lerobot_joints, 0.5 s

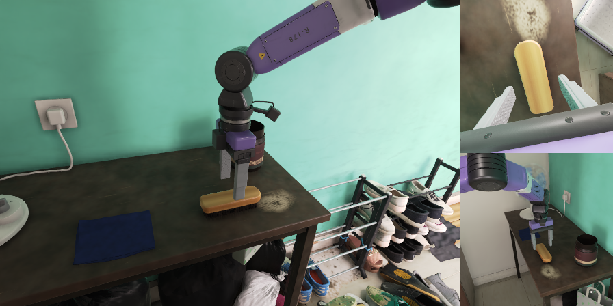R joints 82 105 -123 97 -76 57 -39, 686 -372 76, 0 0 -100, -71 71 0, 76. Torso joints 365. Camera 496 119 443, 33 -81 -48, -92 -40 4
{"j1.pos": 81.8, "j2.pos": 105.3, "j3.pos": -122.7, "j4.pos": 96.6, "j5.pos": -75.9, "j6.pos": 56.7, "j7.pos": -39.1, "grip.pos": 69, "t1.pos": 365.0}

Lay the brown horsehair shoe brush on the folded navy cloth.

{"j1.pos": 81.8, "j2.pos": 104.5, "j3.pos": -123.4, "j4.pos": 96.1, "j5.pos": -76.6, "j6.pos": 56.1, "j7.pos": -39.5, "grip.pos": 69, "t1.pos": 365.0}
